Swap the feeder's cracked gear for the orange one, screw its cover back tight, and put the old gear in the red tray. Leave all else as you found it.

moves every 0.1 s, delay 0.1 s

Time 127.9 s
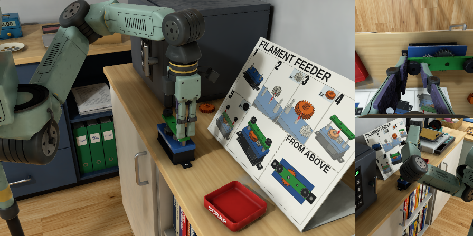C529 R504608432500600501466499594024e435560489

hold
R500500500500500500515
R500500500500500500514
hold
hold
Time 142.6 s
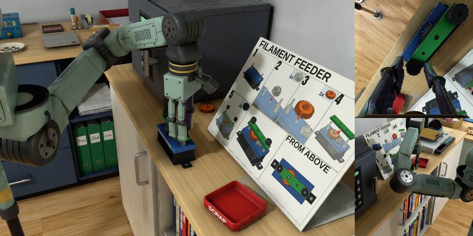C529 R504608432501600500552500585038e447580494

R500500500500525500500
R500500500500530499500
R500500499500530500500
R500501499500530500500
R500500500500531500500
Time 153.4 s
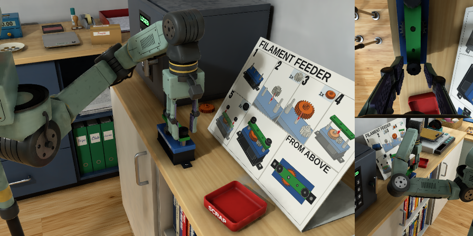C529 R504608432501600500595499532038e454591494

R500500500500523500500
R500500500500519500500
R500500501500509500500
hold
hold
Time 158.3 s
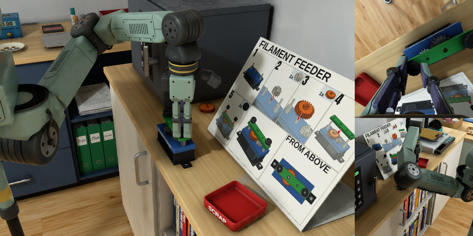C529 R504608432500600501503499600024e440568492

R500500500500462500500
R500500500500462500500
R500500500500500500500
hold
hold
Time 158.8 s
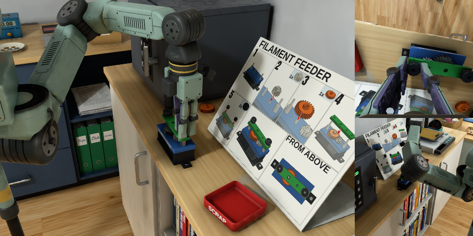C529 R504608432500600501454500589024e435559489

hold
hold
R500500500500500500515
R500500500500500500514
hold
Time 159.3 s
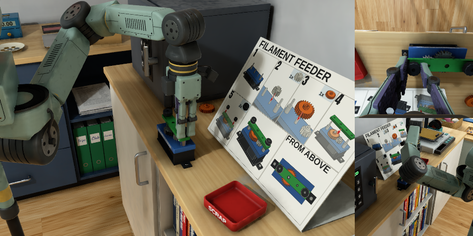C529 R504608432500600500461500592024e436561490

hold
hold
hold
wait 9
Re509515506
Re517530511
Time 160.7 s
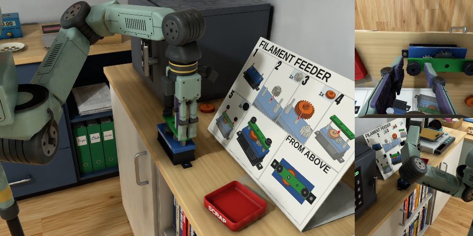C529 R504608432500600500461500592038e436561490

Re521534510
Re521534507
Re522534505
Re523534503
Re518525501
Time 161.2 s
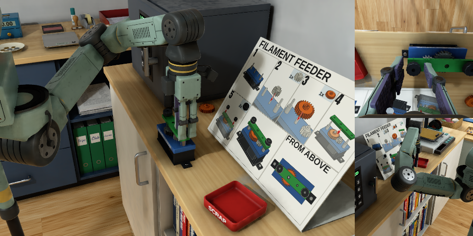C529 R504608432500600500461500592038e446578494

hold
hold
hold
R500500500500505500500
R500500500500516500500
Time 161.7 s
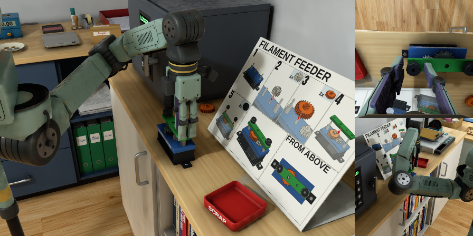C529 R504608432500600500461500592038e451585494

R500500500500525500500
R501500500500528500500
R501500499500528500500
R500500500500528500500
R500500500500528500500
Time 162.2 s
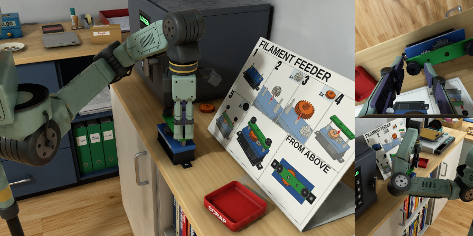C529 R504608432500600500502500600038e454590494

R500500500501527500500
R500500499501528500500
R500500500500528499500
R500500500500528499500
R500500500500528500500
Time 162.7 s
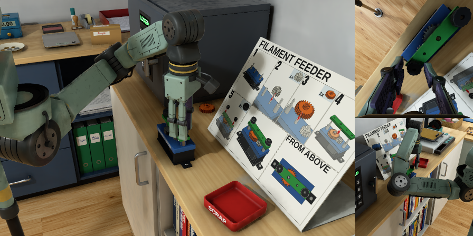C529 R504608432501600500552499585038e454590494

R500500500500528500500
R500500501500528500500
R500500501500527500500
R500500500500528500500
R500500500500528500500
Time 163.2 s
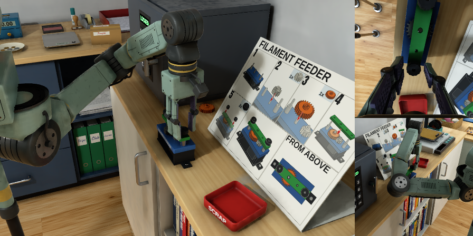C529 R504608432501600500588499548038e454591494

R500500500500527500500
R500500500500528500500
R500500499500528500500
R500500499500528500500
R500500500500528500500
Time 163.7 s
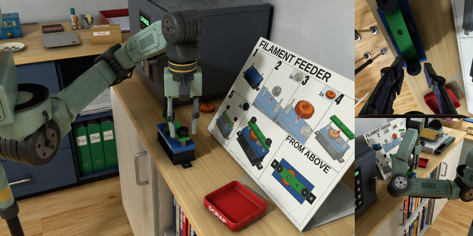C529 R504608432501600499600499498038e454591494

R500500500500527500500
R500500500500528500500
R500501500500527500500
R500501500500528500500
R500500500500528499500
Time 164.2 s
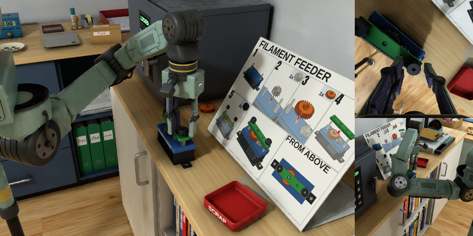C529 R504608432501600498585499448038e454591494

R500499500500528499500
R500500500501528500500
R500500500501528500500
R500500500500522500500
R500500500500512500500
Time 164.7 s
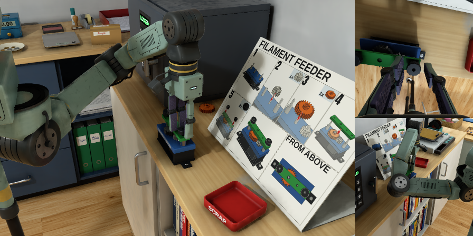C529 R504608432501600499548499412038e454591494

hold
R500500500
hold
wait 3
R500500500500500500462
hold
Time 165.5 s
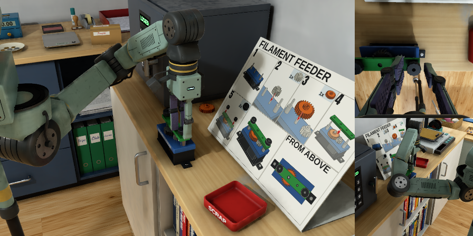C529 R504608432500600499538499408038e454591494

hold
hold
hold
hold
hold
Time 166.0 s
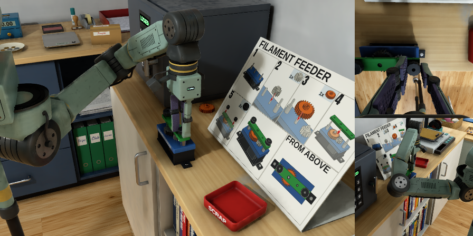C529 R504608432500600499538499408024e454591494

hold
hold
hold
hold
hold
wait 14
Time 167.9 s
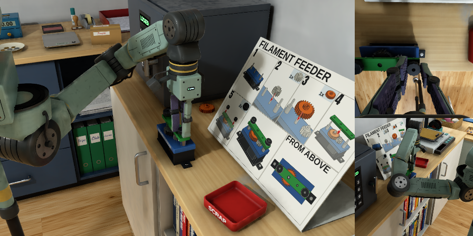C529 R504608432500600499538499408024e454591494

hold
hold
R500499501e496494501
hold
R500500500e500501500
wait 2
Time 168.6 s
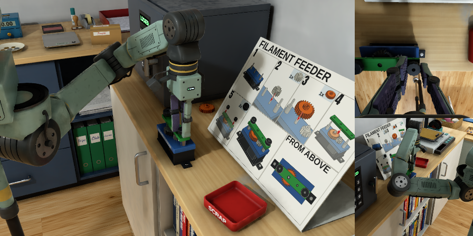C529 R504608432500600499538499408024e454590494

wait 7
R500500501
hold
hold
hold
hold
hold
hold
R500500500500500500514e497497501
hold
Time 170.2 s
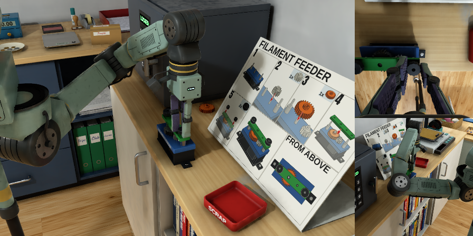C529 R504608432500600499538499408024e454590494

hold
hold
hold
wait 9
R500500500500500500462
hold
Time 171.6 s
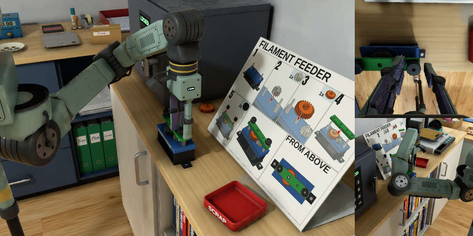C529 R504608432500600499538499408038e453589494

hold
hold
hold
hold
hold
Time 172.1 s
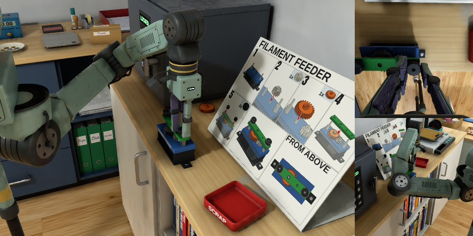C529 R504608432500600499538499408024e453589494

hold
hold
hold
hold
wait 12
R500500500500497500500
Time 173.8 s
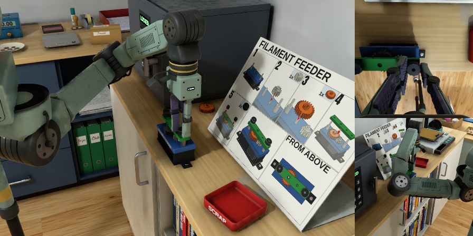C529 R504608432500600499538499408024e453589494

R500500500500491500500
R500500500500486500500
R500500501500485500500
R500500500500485500500
R500500500500484500500
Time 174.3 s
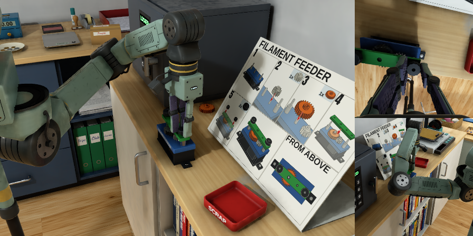C529 R504608432500600499556499417024e452587495

R500500500500484500500
R500500500500485500500
R500500500500485500500
R500500500500485500500
R500500500500485500500
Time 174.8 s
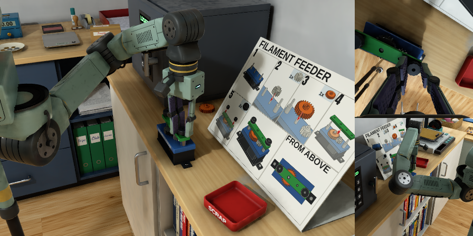C529 R504608432501600499578499437024e449583495

R500500500500485501500
R500500500500484501500
R500500500500484500500
R500500500500485500500
R500500500499485501500
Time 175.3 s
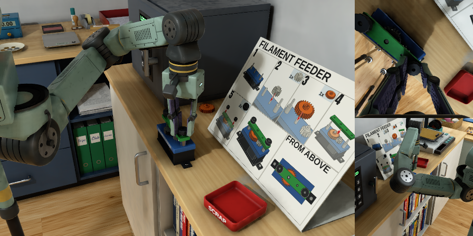C529 R504608432501600499593499462024e447579494

R500500500499485500500
R500500500500484500500
R500500500500487500500
hold
hold
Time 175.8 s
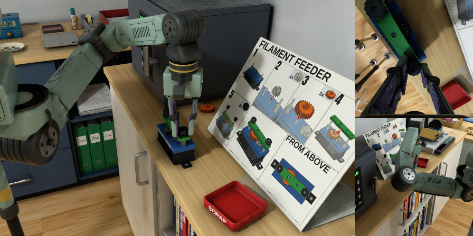C529 R504608432501600499599499487024e444575494

R500500500500498500500
R500500500500486501500
R500500500500473501500
R500500500500465501500
R500500500500463501500
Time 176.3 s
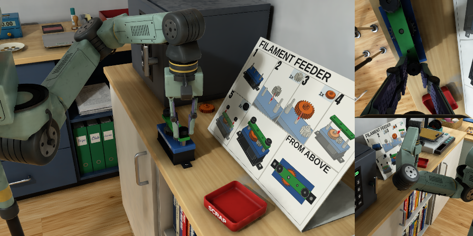C529 R504608432501600499599499515024e442572494

R500500500500465501500
R500500500499465501500
R500500501499464501500
R500500501500464500500
R500500500500464500500
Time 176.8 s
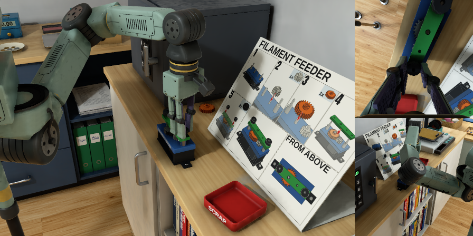C529 R504608432500600499568501573023e436562490

R500500500500500500500
hold
hold
hold
hold
R500500500500500500515
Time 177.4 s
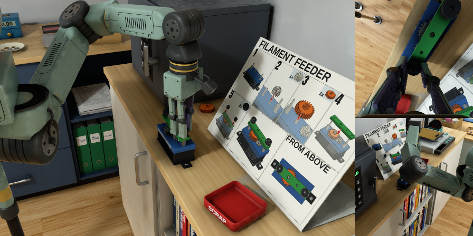C529 R504608432500600499563501578023e435560490

R500500500500500500514
hold
hold
hold
hold
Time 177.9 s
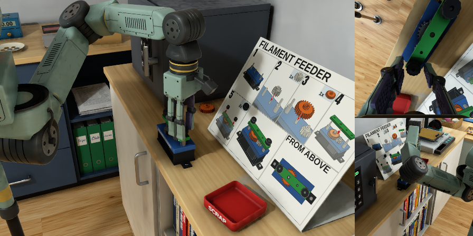C529 R504608432500600499563501578038e435560490

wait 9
Re509515506
Re517529511
Re520534511
Re521534508
Re522534506
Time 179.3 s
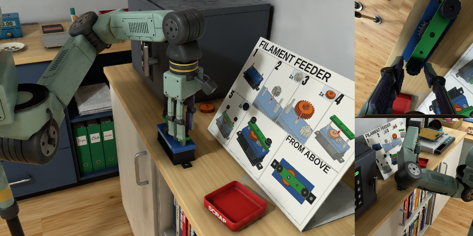C529 R504608432500600499563501578038e440570493

Re522533503
Re518527501
hold
hold
hold
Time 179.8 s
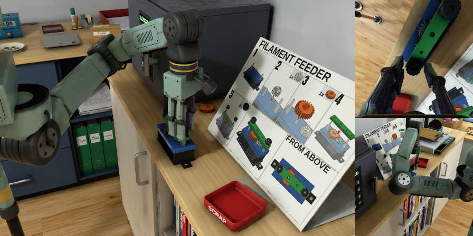C529 R504608432500600499563501578038e450584495

R500500500500504500500
R500500500500514500500
R499500500500523500500
R500500500500527500500
R500500500500527500500
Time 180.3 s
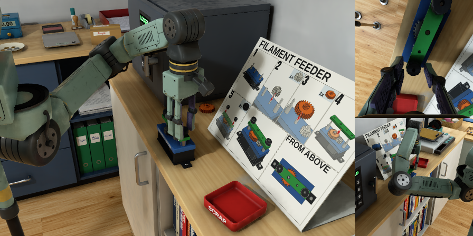C529 R504608432500600499577501564038e451586495

R500500499500527500500
R500500500500526499500
R500500500500526499500
R500500500501527500500
R500501500501527500500
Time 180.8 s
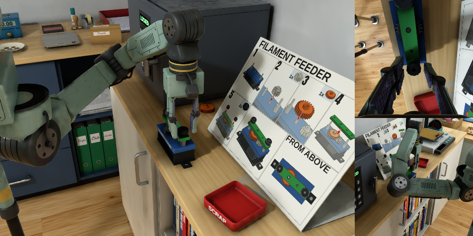C529 R504608432501600499598500520038e454591494

R500500499500526500500
R499500500500526500500
R499500500500526500500
R500500500500526500500
R500500500500526500500
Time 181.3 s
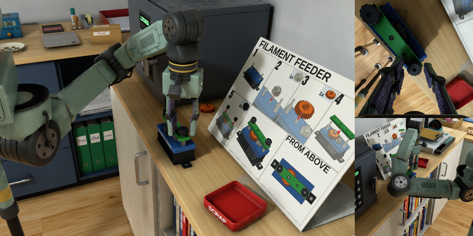C529 R504608432500600499595500470038e454591494

R500500500500527499500
R500500500500527499500
R501500500500526500500
R501500500500526500500
R500500499500526500500
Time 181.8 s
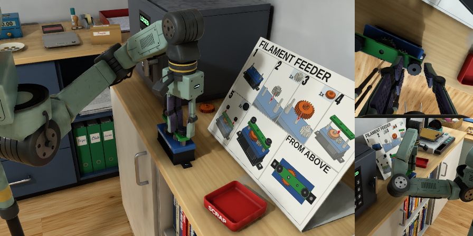C529 R504608432500600499569499428038e454591494

R499500500500526500500
R500500500500523500500
R500500500500512500500
hold
hold
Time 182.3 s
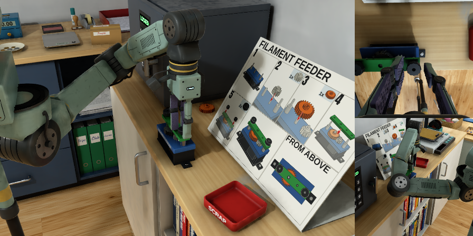C529 R504608432500600499535499406038e454591494

hold
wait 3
R500500500500500500462
hold
hold
hold
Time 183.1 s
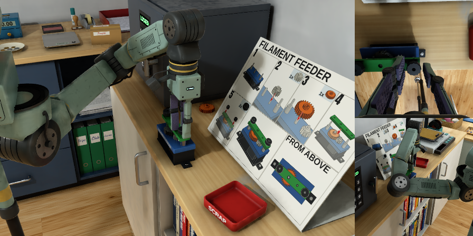C529 R504608432500600499535499406030e454591494

hold
hold
hold
hold
hold
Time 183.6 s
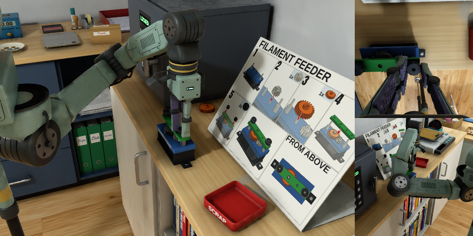C529 R504608432500600499535499406024e454591494

hold
hold
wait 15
R500500500500494500500
R500500500500479500500
R500500500500467500500
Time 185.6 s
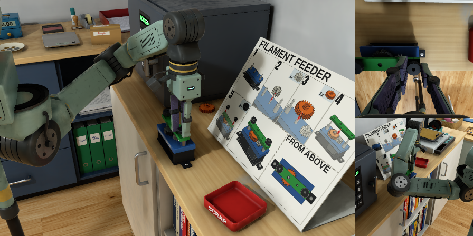C529 R504608432500600499542499409024e454590494

R500500500500463500500
R500500501500461500500
R500500501500462501500
R500500501500463501500
R501500500500462500500
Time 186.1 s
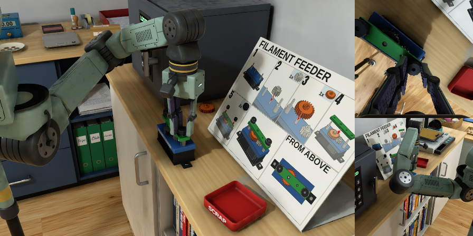C529 R504608432500600499591500458024e448581495

R500500500500461500500
R500500500500461500500
R500500500500462500500
R500500500500461501500
R500500501499461500500
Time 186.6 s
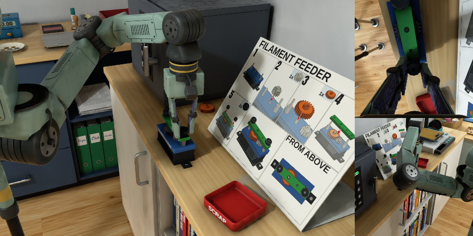C529 R504608432500600500596500528024e442571493

R500500501499462500500
R500500500500462500500
R500500500500462500500
R500500500500461500500
R500500500500500500500
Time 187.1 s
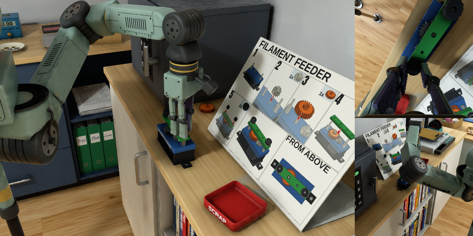C529 R504608432500600499553500585024e435560490

hold
hold
hold
hold
R500500500500500500515
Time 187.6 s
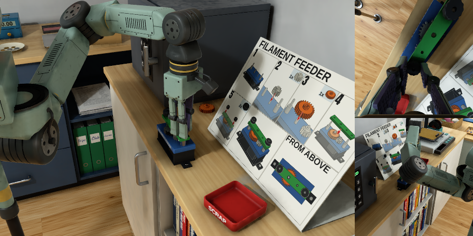C529 R504608432500600499560500580024e435560490

R500500500500500500514
hold
hold
hold
hold
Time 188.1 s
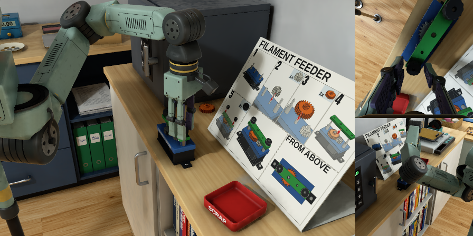C529 R504608432500600499560500580038e435560490

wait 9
Re509515506
Re517530511
Re520534510
Re522535508
Re522534505
